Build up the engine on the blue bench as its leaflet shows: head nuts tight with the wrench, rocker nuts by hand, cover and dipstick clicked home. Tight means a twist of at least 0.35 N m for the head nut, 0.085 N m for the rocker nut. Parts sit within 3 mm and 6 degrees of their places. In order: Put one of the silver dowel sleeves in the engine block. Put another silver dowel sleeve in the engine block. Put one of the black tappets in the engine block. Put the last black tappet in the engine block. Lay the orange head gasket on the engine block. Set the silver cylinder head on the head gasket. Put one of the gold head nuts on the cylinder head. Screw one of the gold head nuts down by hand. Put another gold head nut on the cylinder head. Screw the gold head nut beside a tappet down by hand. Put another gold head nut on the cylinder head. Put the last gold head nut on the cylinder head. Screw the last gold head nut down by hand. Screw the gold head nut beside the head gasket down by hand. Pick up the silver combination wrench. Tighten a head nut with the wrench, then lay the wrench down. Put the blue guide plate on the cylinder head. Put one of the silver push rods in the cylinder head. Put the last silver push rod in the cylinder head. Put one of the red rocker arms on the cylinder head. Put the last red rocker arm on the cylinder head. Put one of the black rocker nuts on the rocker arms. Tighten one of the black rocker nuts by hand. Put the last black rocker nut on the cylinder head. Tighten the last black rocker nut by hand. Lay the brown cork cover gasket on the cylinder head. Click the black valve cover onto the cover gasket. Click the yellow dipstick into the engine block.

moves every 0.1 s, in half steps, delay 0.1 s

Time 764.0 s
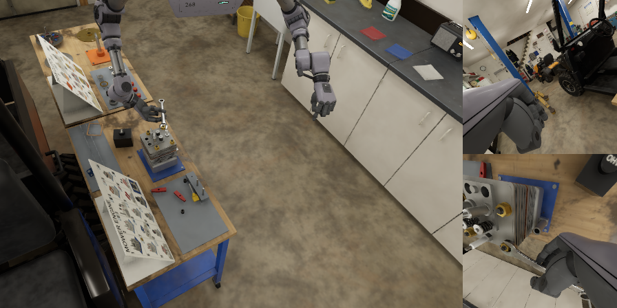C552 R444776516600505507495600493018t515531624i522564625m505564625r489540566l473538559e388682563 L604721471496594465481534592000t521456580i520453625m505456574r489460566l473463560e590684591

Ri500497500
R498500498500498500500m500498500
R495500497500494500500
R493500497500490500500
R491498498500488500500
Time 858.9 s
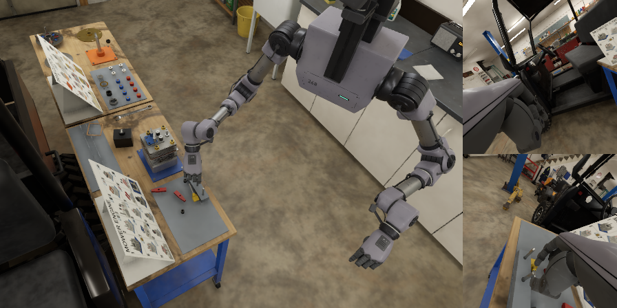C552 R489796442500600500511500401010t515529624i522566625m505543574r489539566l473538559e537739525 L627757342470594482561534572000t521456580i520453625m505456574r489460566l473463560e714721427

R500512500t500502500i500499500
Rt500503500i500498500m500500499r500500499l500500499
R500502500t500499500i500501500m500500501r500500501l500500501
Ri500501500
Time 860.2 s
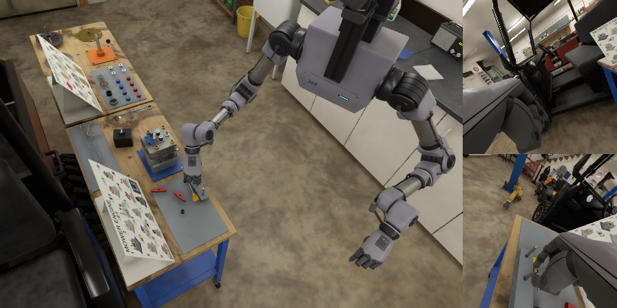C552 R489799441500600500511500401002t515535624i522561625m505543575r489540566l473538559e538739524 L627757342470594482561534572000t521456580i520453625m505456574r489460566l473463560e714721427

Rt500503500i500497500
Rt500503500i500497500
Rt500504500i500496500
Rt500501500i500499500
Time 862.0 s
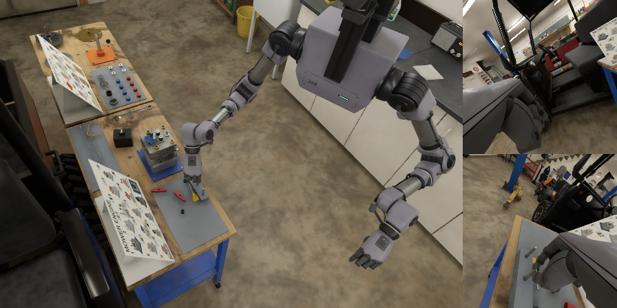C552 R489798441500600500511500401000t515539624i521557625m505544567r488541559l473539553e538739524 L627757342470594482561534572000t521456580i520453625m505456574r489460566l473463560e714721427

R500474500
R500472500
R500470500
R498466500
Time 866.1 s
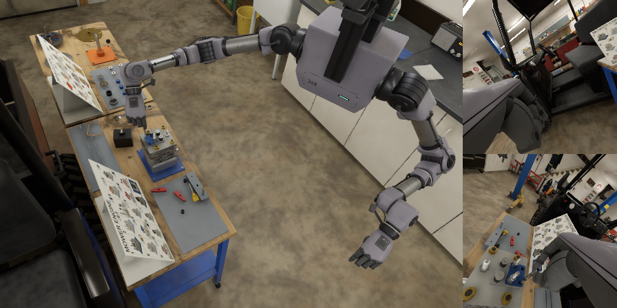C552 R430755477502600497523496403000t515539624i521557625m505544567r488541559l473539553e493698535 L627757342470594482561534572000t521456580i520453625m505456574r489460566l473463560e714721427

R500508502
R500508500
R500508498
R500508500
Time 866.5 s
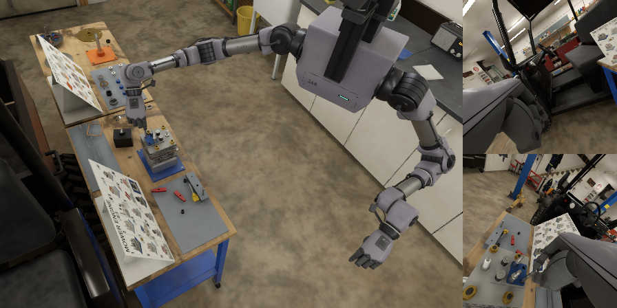C552 R430757477502600497523496403000t515538624i521556625m505545566r488541559l473539553e493699535 L627757342470594482561534572000t521456580i520453625m505456574r489460566l473463560e714721427

R500508500
R500510500t500504499i500498499
R500516500
R500520500
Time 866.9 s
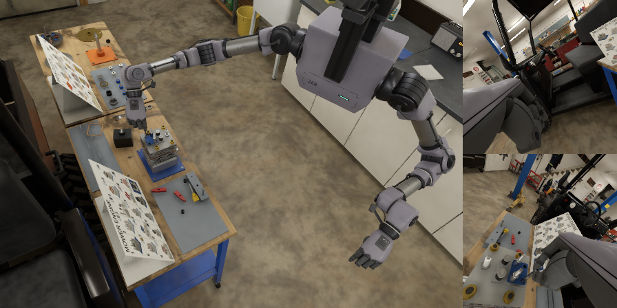C552 R430758477502600497523496403000t516541624i521554624m505545566r488541559l473539553e493700534 L627757342470594482561534572000t521456580i520453625m505456574r489460566l473463560e714721427

R500522500i500497499
R500520500
R500522500
R500520500
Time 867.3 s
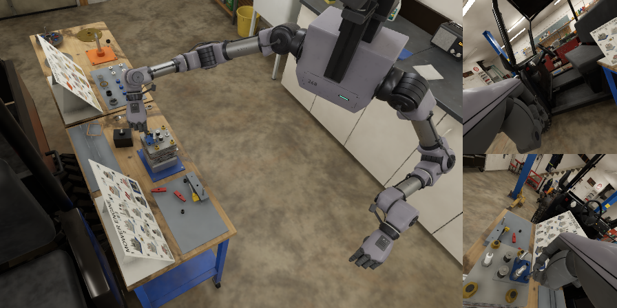C552 R430763477502600497523496403000t515542624i521554624m505545566r488541559l473539553e494702532 L627757342470594482561534572000t521456580i520453625m505456574r489460566l473463560e714721427

R500516500
R500510500
hold
hold
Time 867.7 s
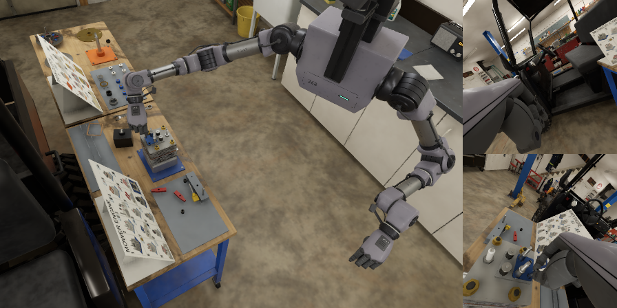C552 R430766477502600497523496403000t515542624i521553624m505545566r488541559l473539553e494704530 L627757342470594482561534572000t521456580i520453625m505456574r489460566l473463560e714721427

R498500500
hold
hold
hold
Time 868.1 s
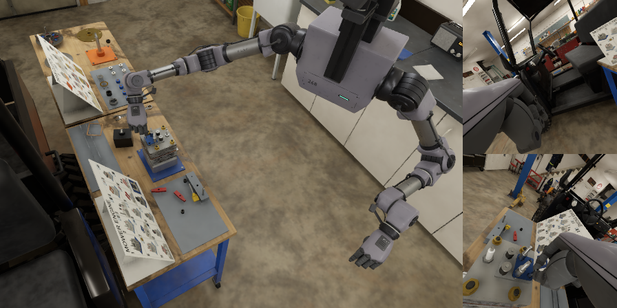C552 R430766477502600497523496403000t515542624i521553624m505545566r488541559l473539553e494704530 L627757342470594482561534572000t521456580i520453625m505456574r489460566l473463560e714721427

Rt501502499i500498499
Rt500501500i500499500
Rt500499500i500501500
hold
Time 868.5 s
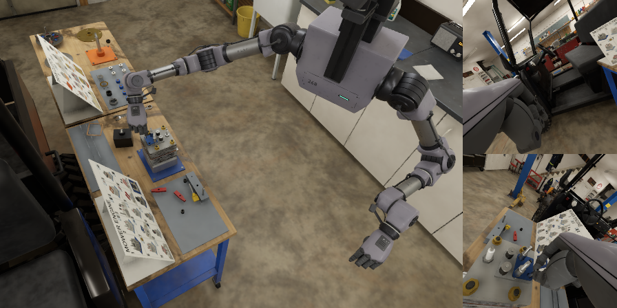C552 R430766477502600497523496403000t515541624i521553624m505545566r488541559l473539553e494704530 L627757342470594482561534572000t521456580i520453625m505456574r489460566l473463560e714721427

Rt500499500i500501500
Rt500499500i500501500
Rt500497500i500503500
Rt501491500i501508500m500499503r500499503l500499502
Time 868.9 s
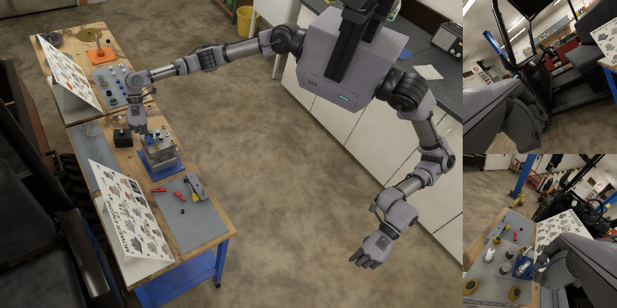C552 R430766477502600497523496403000t514540624i521555624m505545566r488541559l473539553e494704530 L627757342470594482561534572000t521456580i520453625m505456574r489460566l473463560e714721427

Rt500488500i501511501m500499505r500499505l500499504
Rm500500506r500499505l500499505
Rt500494500m500500505r500500504
Rl500500502
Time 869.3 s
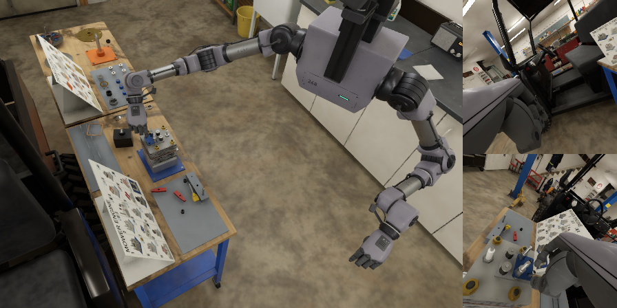C552 R430766477502600497523496403010t515529624i522565625m505544571r489540563l473538557e494704530 L627757342470594482561534572000t521456580i520453625m505456574r489460566l473463560e714721427

Rr500500502l500500501
R500494500m500500501
R500488500
R500480500
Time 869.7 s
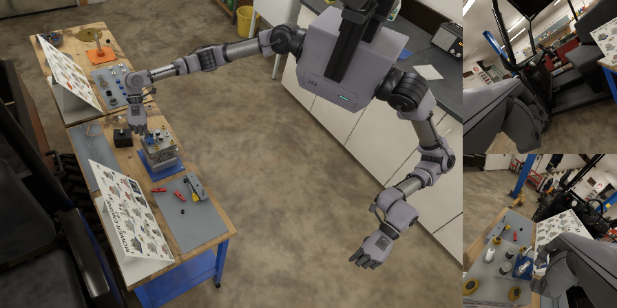C552 R430766477502600497523496403013t515527624i522566625m505544574r489540566l473538559e494704530 L627757342470594482561534572000t521456580i520453625m505456574r489460566l473463560e714721427

R500476500
R500476500
R500482500
R500492500
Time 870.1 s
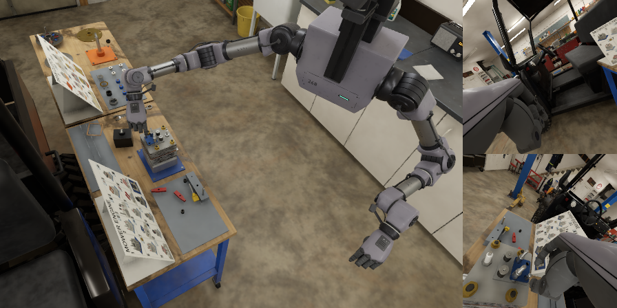C552 R430762477502600497523497403013t515527624i522566625m505544574r489540566l473538559e494702532 L627757342470594482561534572000t521456580i520453625m505456574r489460566l473463560e714721427

R500498500
hold
hold
R506482491
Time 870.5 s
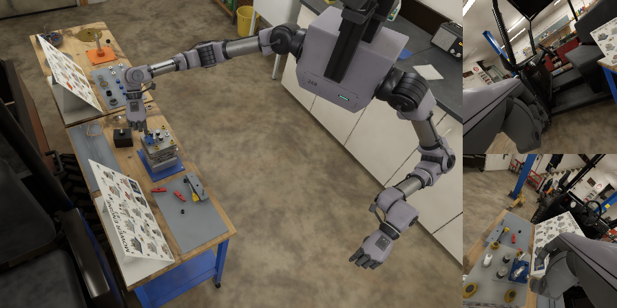C552 R430760477502600497523496403013t515527624i522566625m505544574r489540566l473538559e493701533 L627757342470594482561534572000t521456580i520453625m505456574r489460566l473463560e714721427

R515466476
R537468453
R559482432
R575492421
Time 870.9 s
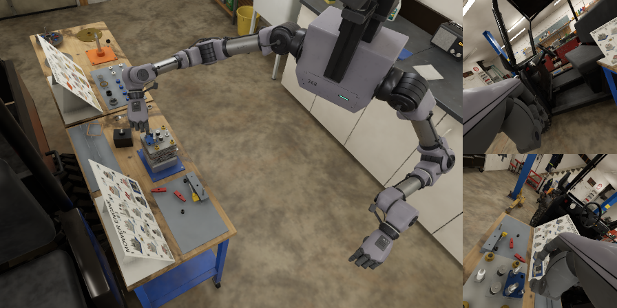C552 R435755470502600497523497403013t515527624i522566625m505544574r489540566l473538559e494700536 L627757342470594482561534572000t521456580i520453625m505456574r489460566l473463560e714721427

R577498422
R579512430
R583530439500502500500
R583546449
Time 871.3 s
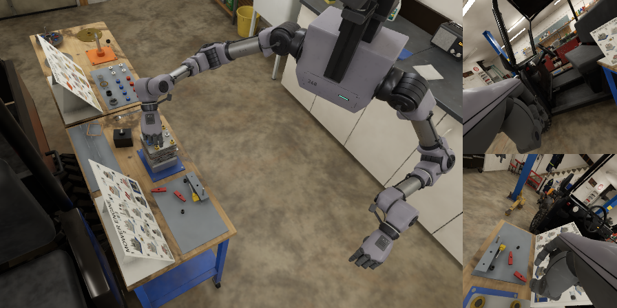C552 R451756455502600497523497403013t515527624i522566625m505544574r489540566l473538559e498706537 L627757342470594482561534572000t521456580i520453625m505456574r489460566l473463560e713721427

R584554453502502500500
R585556455502502502500
R586556455502504502500
R585556457
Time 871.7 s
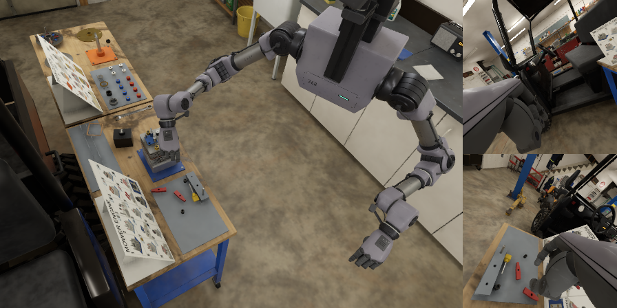C552 R469767445501600499521499402013t515527624i522566625m505544574r489540566l473538559e509720533 L627757342470594482561534572000t521456580i520453625m505456574r489460566l473463560e713721427

R583556456502502502500
R583558456502502502500
R579560459
R564562464500502500500
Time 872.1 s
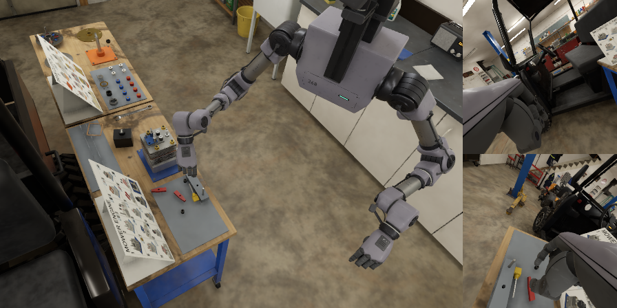C552 R486779436501600500519500402013t515527624i522566625m505544574r489540566l473538559e527735523 L627757342470594481561534572000t521456580i520453625m505456574r489460566l473463560e713721427

R547560470
R532550479
R521536485500500502500
R510520492
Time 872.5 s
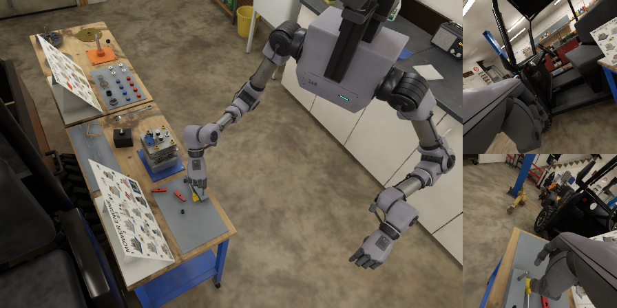C552 R495790431501600500518500402013t515527624i522566625m505544574r489540566l473538559e541742515 L627757342470594482561534572000t521456580i520453625m505456574r489460566l473463560e713721427

R503506497
hold
hold
R500504500
